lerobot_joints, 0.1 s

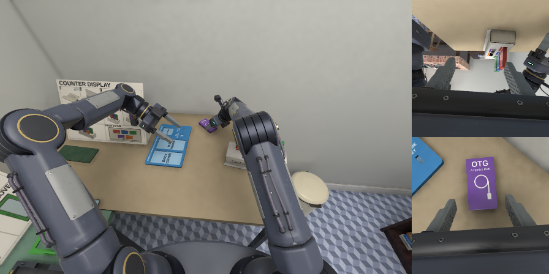R joints -28 68 -40 58 -126 -42 -64, 715 -16 854, 42 39 -82, 68 -74 0, 76. L joints 20 40 21 72 17 83 72, 520 144 985, -19 -77 -61, 97 -24 0, 76. Torso joints 454. Base. Head 2 47. Camera 54 4 1467, 68 2 -73, 3 -100 0
{"right_j1.pos": -28.0, "right_j2.pos": 68.2, "right_j3.pos": -40.2, "right_j4.pos": 58.4, "right_j5.pos": -126.2, "right_j6.pos": -42.5, "right_j7.pos": -63.8, "right_grip.pos": 69, "left_j1.pos": 19.8, "left_j2.pos": 40.5, "left_j3.pos": 21.4, "left_j4.pos": 72.1, "left_j5.pos": 16.6, "left_j6.pos": 82.8, "left_j7.pos": 72.5, "left_grip.pos": 69, "t1.pos": 453.7, "forward.pos": 0.0, "left.pos": 0.0, "turn_left.pos": 0.0, "pan.pos": 1.7, "tilt.pos": 47.1}

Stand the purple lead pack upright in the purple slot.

{"right_j1.pos": -26.9, "right_j2.pos": 71.4, "right_j3.pos": -40.2, "right_j4.pos": 54.1, "right_j5.pos": -126.1, "right_j6.pos": -42.9, "right_j7.pos": -62.2, "right_grip.pos": 69, "left_j1.pos": 19.8, "left_j2.pos": 40.5, "left_j3.pos": 21.4, "left_j4.pos": 72.1, "left_j5.pos": 16.6, "left_j6.pos": 82.9, "left_j7.pos": 72.5, "left_grip.pos": 69, "t1.pos": 453.7, "forward.pos": -0.1, "left.pos": -0.1, "turn_left.pos": 0.0, "pan.pos": 1.8, "tilt.pos": 47.1}
